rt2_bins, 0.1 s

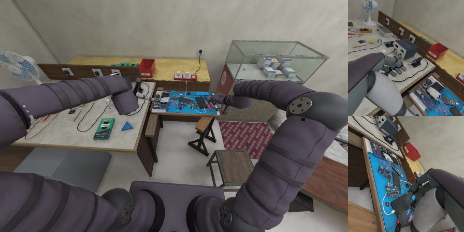R 683 -232 154, 33 4 -94, 66 71 26, 8, tips 16 23 121, 17 58 121, 6 35 79, -9 32 69, -22 32 62. L 558 207 329, 67 -38 -64, -44 -89 7, 114, tips 15 24 137, 21 -109 141, 4 -109 141, -13 -110 136, -28 -111 118. Camera 51 5 752, 66 4 -75, 6 -100 0

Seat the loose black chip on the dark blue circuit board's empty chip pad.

0 139 133 119 114 124 145 235 128 128 128 128 128 127 128 128 128 128 128 129 128 128 128 128 128 128 128 128 128 0 128 128 128 128 128 128 128 128 128 128 128 128 128 128 128
